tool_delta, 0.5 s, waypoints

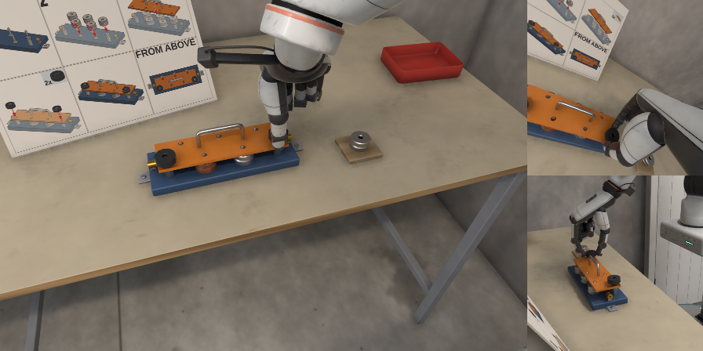R 24 433 531, 2 100 -2, -3 3 100, 16, tips 22 41 177, 21 92 178, 9 64 89, -15 61 79, -31 60 72. Camera 507, 0 72 70, 100 0 0

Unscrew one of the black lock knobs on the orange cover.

R500500500500500500504t500496500i500503500m500499501r500500500l501500500
